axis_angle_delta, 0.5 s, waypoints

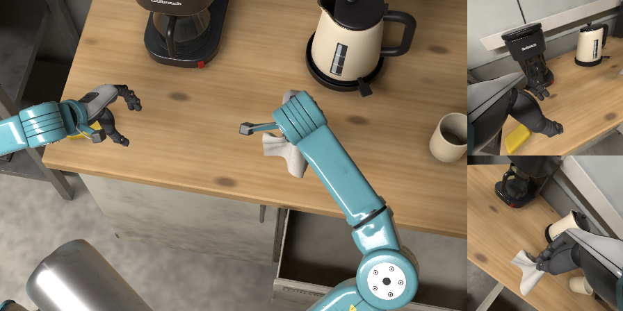R 552 -243 1130, -18 0 -98, 98 1 -18, 0, tips 14 40 125, 23 49 125, 6 50 126. L 540 77 1088, 0 -43 -90, -100 0 0, 63, tips 15 -4 125, 24 -80 126, 6 -83 125. Camera -5 -269 2344, 37 9 -92, 19 -98 -2

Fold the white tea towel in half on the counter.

right position: -3.0 9.3 5.1; rotation: 0.02 -1.00 0.00 14.6; thumb: 0.4 2.3 -1.0; index: -0.3 -1.0 -0.4; middle: -0.1 -1.1 -0.7
left position: -1.4 -2.2 -0.4; rotation: -1.00 0.01 0.02 21.5; gripper: 4.8; thumb: 0.0 -0.8 0.0; index: 0.0 0.4 0.0; middle: 0.0 0.6 0.0
